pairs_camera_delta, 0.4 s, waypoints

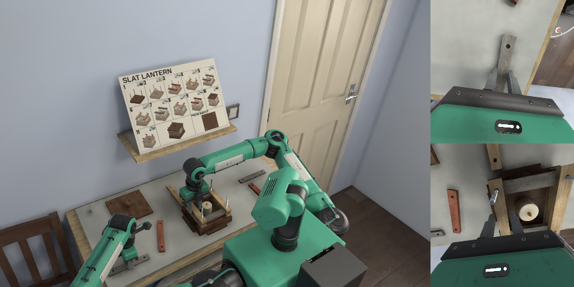R -87 267 1426, -4 81 58, 84 -29 46, 33. L -318 444 1276, -4 82 58, 51 51 -69, 23. Base. Camera 1139, 4 -81 -58

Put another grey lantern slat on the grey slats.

R: position x=+30 y=-35 z=+1 rotation rx=-0.3 ry=+6.7 rz=+4.5 | L: position x=+42 y=-58 z=-8 rotation rx=+0.2 ry=-0.6 rz=+0.0 grip=-23 | base forward=+0 left=+0 turn_left=+0.0
